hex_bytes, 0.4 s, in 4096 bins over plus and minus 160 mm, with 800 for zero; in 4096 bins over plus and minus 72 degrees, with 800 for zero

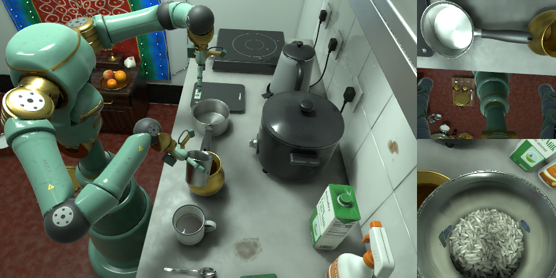R -22 629 457, 71 69 -8, 37 -47 -80, 56, tips 0 -34 96, 0 33 97. L -21 513 684, 0 100 0, -10 0 -100, 83, tips 0 50 96, 0 -49 97. Camera 1720, 0 75 66, 100 0 0

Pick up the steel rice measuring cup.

82082A8858167F36757FF800800800800800800800800800800800800000800800800800800800
